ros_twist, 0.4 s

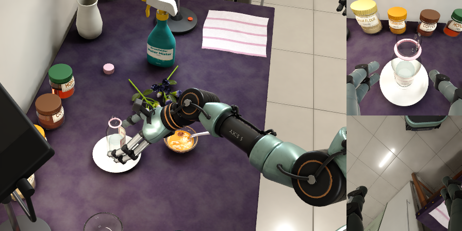R 545 -237 173, 0 0 -100, 0 100 0, 126, tips 0 -75 146, 12 74 147, -12 74 147. L 540 568 75, 52 53 -67, 71 -71 -1, 87, tips 0 53 145, 12 -52 147, -12 -51 147. Camera -157 951 1037, 53 -41 -74, -57 -82 4

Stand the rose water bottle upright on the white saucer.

right_twist: {linear: {x: 0.000, y: 0.000, z: 0.000}, angular: {x: 0.00, y: 0.00, z: 0.00}}
right_gripper: {position: 0.126}
right_thumb: {thumb_x: 0.000, thumb_y: 0.000, thumb_z: 0.000}
right_index: {index_x: 0.000, index_y: 0.000, index_z: 0.000}
right_middle: {middle_x: 0.000, middle_y: 0.000, middle_z: 0.000}
left_twist: {linear: {x: -0.087, y: -0.086, z: 0.099}, angular: {x: 0.00, y: 0.00, z: 0.00}}
left_gripper: {position: 0.088}
left_thumb: {thumb_x: 0.000, thumb_y: 0.000, thumb_z: 0.000}
left_index: {index_x: 0.000, index_y: 0.000, index_z: 0.000}
left_middle: {middle_x: 0.000, middle_y: 0.000, middle_z: 0.000}
